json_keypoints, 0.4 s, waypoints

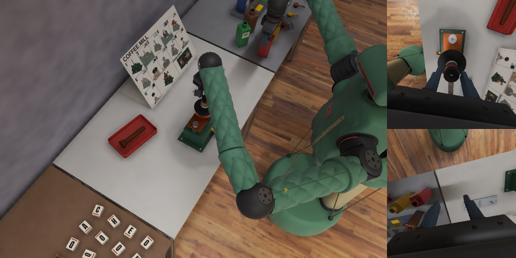R 480 -294 262, 0 0 -100, 38 93 0, 56. L 714 69 242, 0 0 -100, 84 -54 0, 44. Camera 691 897 1384, 4 -51 -86, -99 -15 4
{"right": {"points": [479.6, -294.8, 382.0, 465.4, -329.8, 261.8, 494.1, -258.9, 262.2]}, "left": {"points": [714.1, 68.9, 362.3, 740.7, 51.8, 242.2, 686.9, 86.3, 242.4]}}

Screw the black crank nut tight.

{"right": {"points": [479.8, -294.6, 381.9, 465.6, -329.6, 261.8, 494.3, -258.7, 262.1]}, "left": {"points": [713.4, 69.4, 362.3, 744.4, 77.5, 242.3, 682.6, 61.3, 242.3]}}
